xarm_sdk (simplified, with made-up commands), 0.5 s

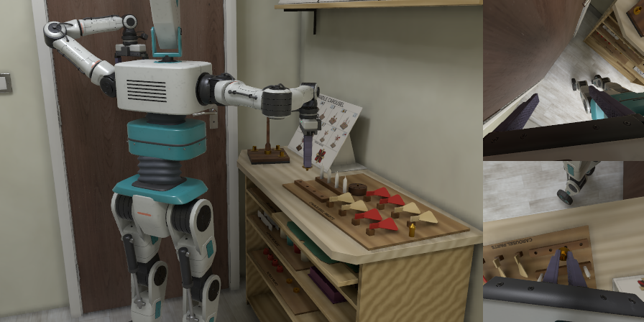R 191 -504 965, -1 -1 -100, 89 46 -1, 17. L 262 326 1197, 0 0 -100, 0 -100 0, 128. Base. Camera -1441 -1078 1492, 85 44 -29, 46 -89 -1
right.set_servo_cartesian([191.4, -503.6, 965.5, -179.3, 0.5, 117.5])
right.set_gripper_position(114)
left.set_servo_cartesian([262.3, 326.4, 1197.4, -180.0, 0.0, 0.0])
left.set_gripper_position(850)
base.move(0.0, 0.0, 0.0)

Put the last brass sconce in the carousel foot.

right.set_servo_cartesian([292.8, -383.3, 973.4, -179.8, 0.1, 129.5])
right.set_gripper_position(0)
left.set_servo_cartesian([262.5, 326.2, 1197.6, -180.0, 0.0, 0.0])
base.move(-0.1, 0.0, 0.0)
